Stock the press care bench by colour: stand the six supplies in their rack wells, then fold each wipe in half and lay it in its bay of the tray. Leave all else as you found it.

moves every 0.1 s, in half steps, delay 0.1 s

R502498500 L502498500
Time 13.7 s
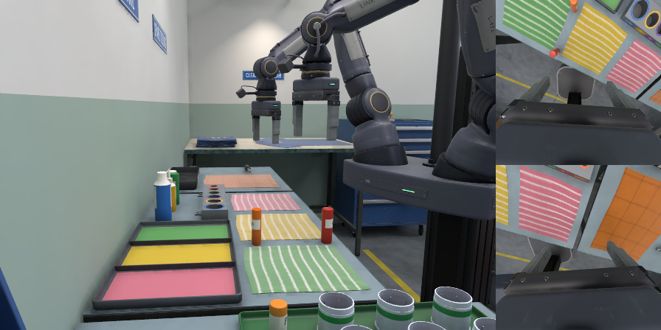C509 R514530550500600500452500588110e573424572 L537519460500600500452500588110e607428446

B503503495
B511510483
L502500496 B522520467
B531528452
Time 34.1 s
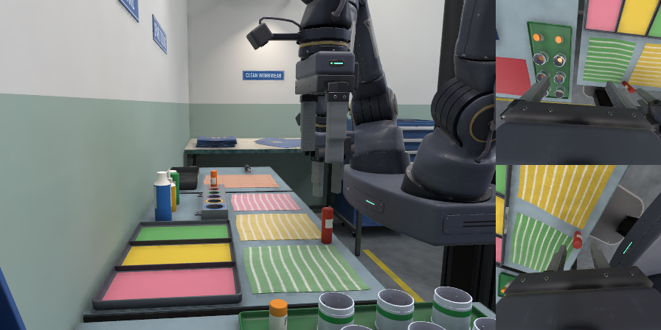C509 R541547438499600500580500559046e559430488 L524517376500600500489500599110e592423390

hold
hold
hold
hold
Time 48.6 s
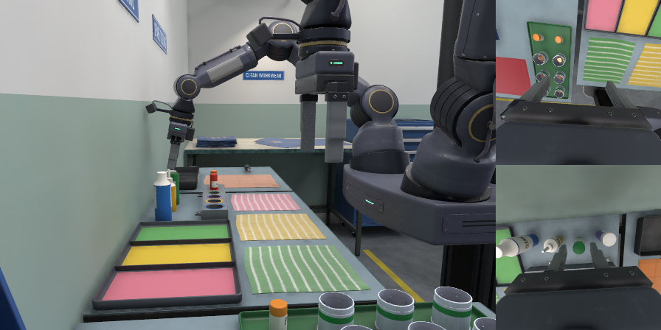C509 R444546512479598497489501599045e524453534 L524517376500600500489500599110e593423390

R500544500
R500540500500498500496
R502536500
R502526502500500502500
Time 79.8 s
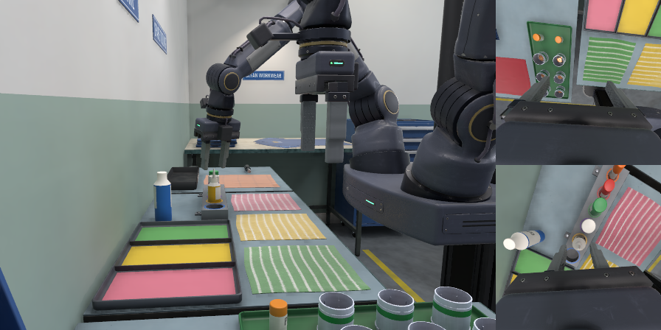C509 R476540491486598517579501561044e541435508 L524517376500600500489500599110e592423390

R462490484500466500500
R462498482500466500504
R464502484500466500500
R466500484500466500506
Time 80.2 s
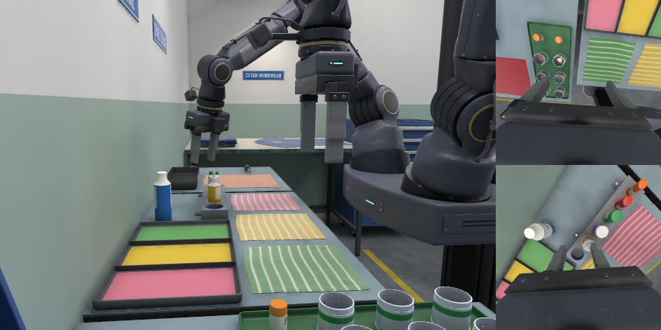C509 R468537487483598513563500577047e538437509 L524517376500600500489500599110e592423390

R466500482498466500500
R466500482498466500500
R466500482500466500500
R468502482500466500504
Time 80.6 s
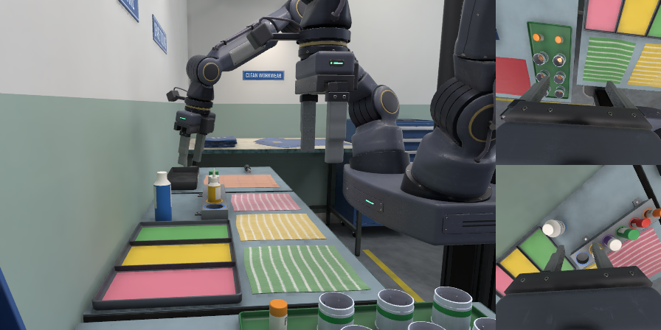C509 R461537483481598508541500591053e533441510 L524517376500600500489500599110e592423390

R466502482500466502500
R466500482500466502500
R466500482498466500500
R468500484498468500503
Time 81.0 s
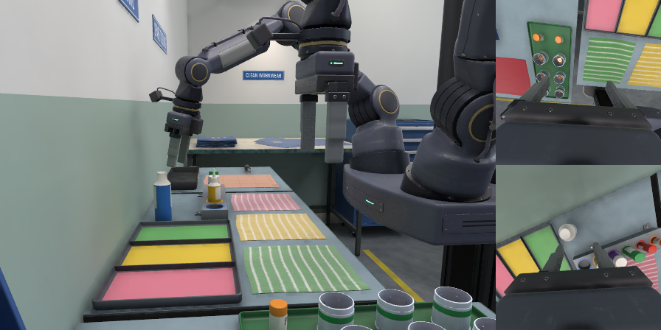C509 R453537478479598503517500599057e528447510 L524517376500600500489500599110e593423390

R470500486500470500500
R476500488500476500500
R482500490500482500500
R488498494500488502500
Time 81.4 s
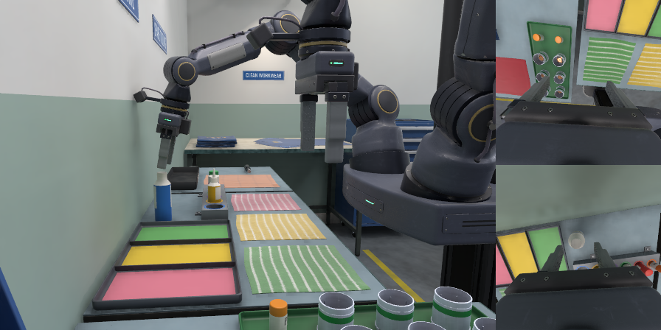C509 R446538475480598499495501600060e523452511 L524517376500600500489500599110e593423390

R496498496500494502500
hold
hold
hold
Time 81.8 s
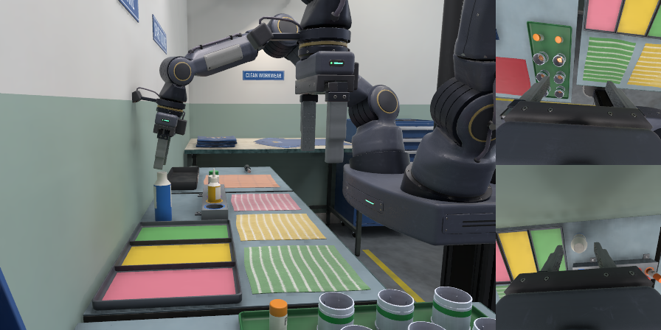C509 R445538474479598498490500599060e522454511 L524517376500600500489500599110e593423390

R502508500
R502520500500500500503
R502532502
R502540502e486520506
R502550502e484526504
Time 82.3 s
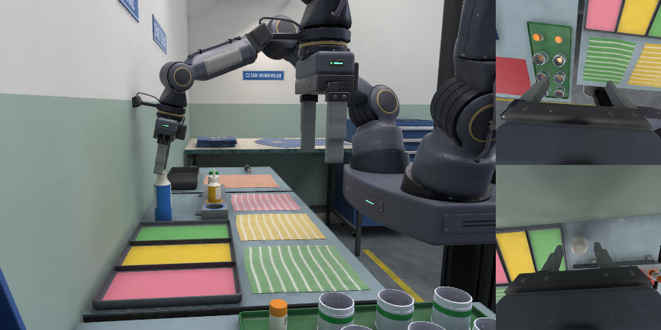C509 R445542473480598498490500599060e521455510 L524517376500600500489500599110e593423390

R500558502498498500496e484530498
R502556502e486528494
R502544502e488522496
R502534502e490518496
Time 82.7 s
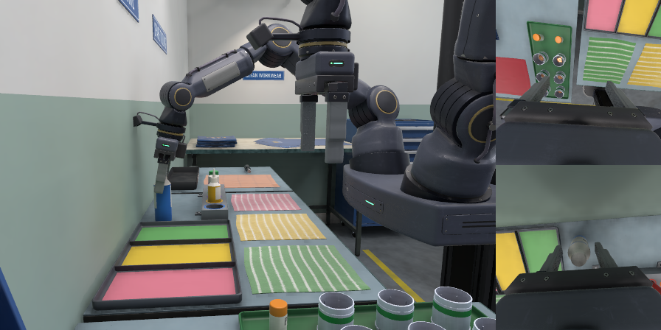C509 R444554474480598497489501599063e518461510 L524517376500600500489500599110e593424390

R502524502e492516496
R502512500e494510498
Re498504500
hold
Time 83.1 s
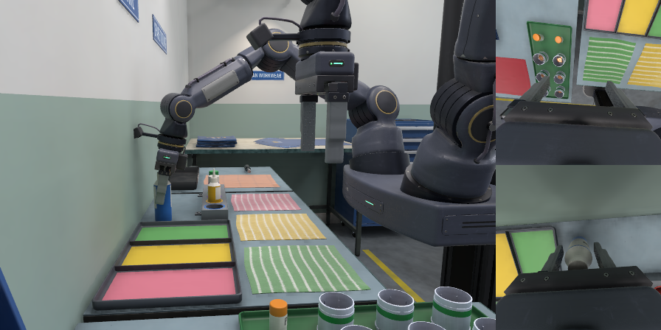C509 R445559474480598497489501599059e516463509 L524517376500600500489500599110e593423390

R502498502500500500496
hold
R502498502500500500496
hold
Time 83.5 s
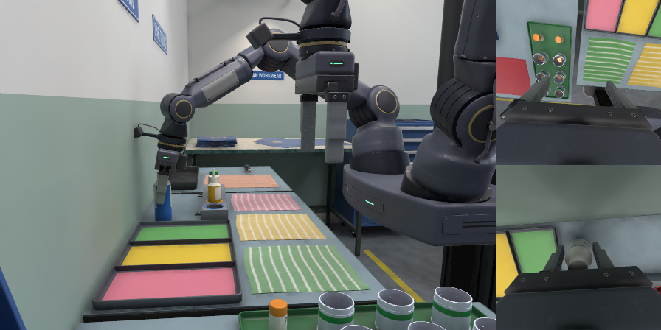C509 R445559474480598497489501599055e516463509 L524517376500600500489500599110e593423390

R502498502500500502496
hold
R500498500500500500496
hold
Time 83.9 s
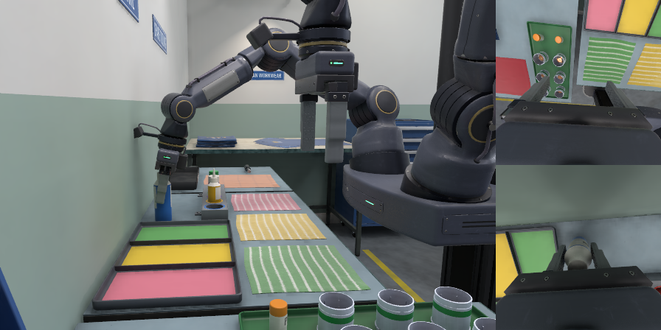C509 R445559474479598497489501599047e517463510 L524517376500600500489500599110e593423390

R502500500500500500496
hold
R502500500500500500496
hold
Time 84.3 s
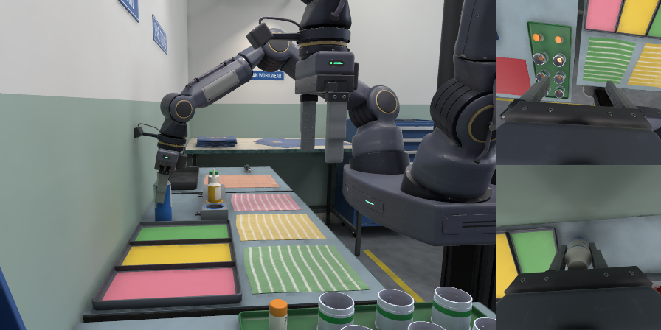C509 R444559474479598497489500599042e516463509 L524517376500600500489500599110e593423390

hold
R504490502
R504478502
R504460500
R504450500500502500500
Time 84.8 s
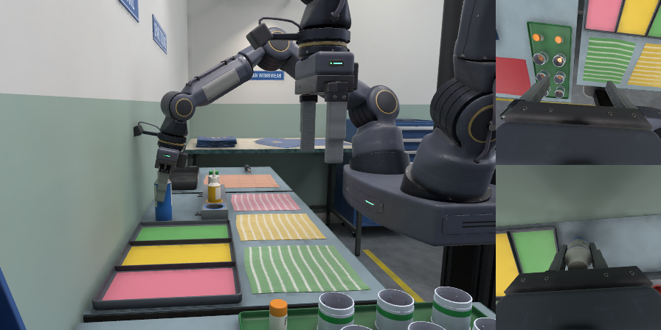C509 R445557474479598497489501599041e517462510 L524517376500600500489500599110e593423390

R508444502500508500500
R516444502500514500500
R526464504500522500500
R534484506500530500500
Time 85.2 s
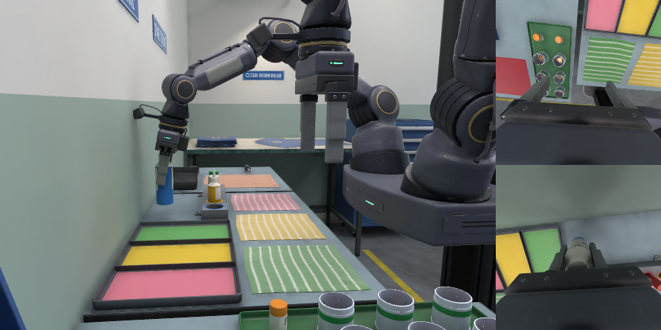C509 R446546474479598498494501600041e521456510 L524517376500600500489500599110e593423390

R538494504500534500500
R538496506500534500500
R540498506500534500500
R540496506500534500500
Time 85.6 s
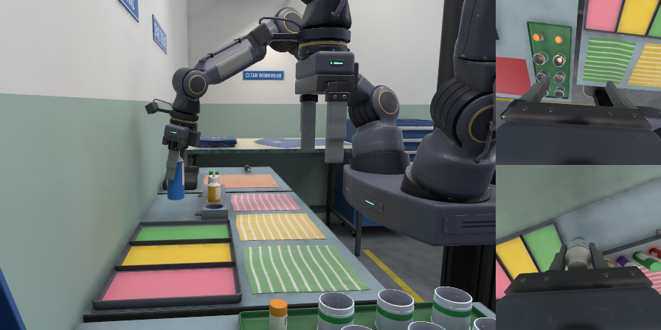C509 R454545475479598503518501598041e526450508 L524517376500600500489500599110e593423390

R540498506500532500500
R540498506500534500500
R538498504500534498500
R538498504500534498500
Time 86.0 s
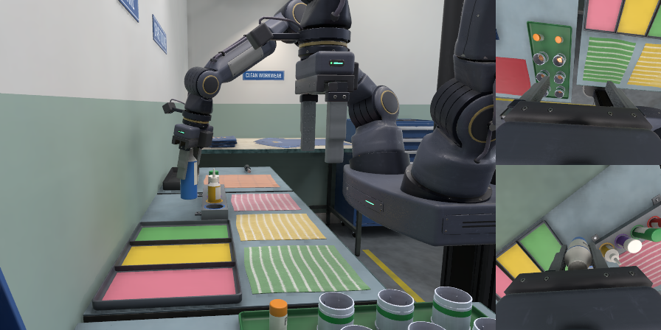C509 R462545476480598508542501591041e531445505 L524517376500600500489500599110e593423390

R538498506500534500500
R540498504500534500500
R540498504500534500500
R538500506502534500500e514488490
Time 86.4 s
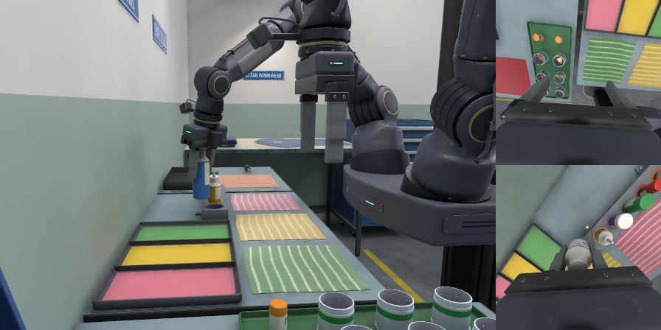C509 R470545477484598513564501577041e535441501 L524517376500600500489500599110e593423390

R534502506502530500500
R528508504500522500500
R518514502500514500500
R510518500
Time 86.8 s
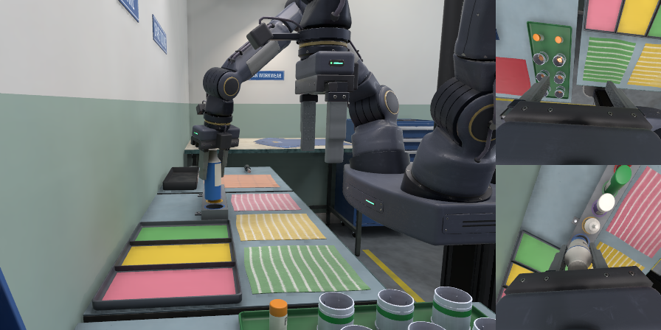C509 R477546478487598517579500561041e538439499 L524517376500600500489500599110e592423390

R506512500
hold
R502498502498500500500
hold
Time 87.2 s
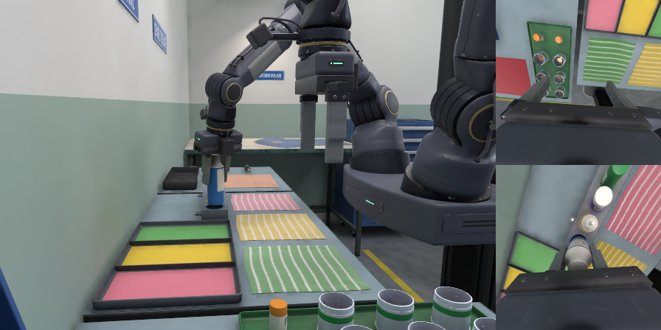C509 R478548478487598517580500559041e537440498 L524517376500600500489500599110e592423390

hold
hold
R500500502
R498502504
R498506504
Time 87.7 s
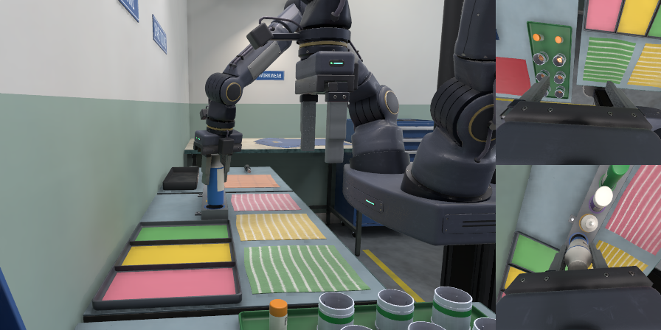C509 R478549478488598516581500559041e537440498 L524517376500600500489500599110e592423390

R500512504
R500520502
R502524502
R502524502
